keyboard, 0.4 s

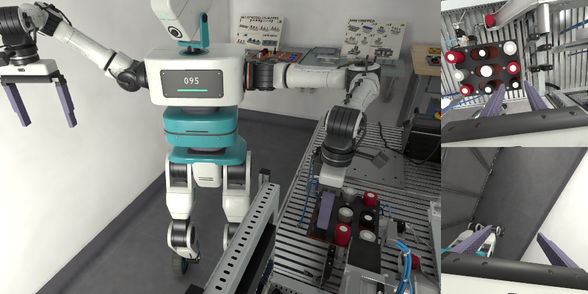R -488 354 742, 0 100 0, -99 0 12, 128. L 238 547 550, -1 100 0, -43 0 -90, 53. Base. Camera 716, -2 52 85, 100 4 0

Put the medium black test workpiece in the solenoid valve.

L> a5 f30
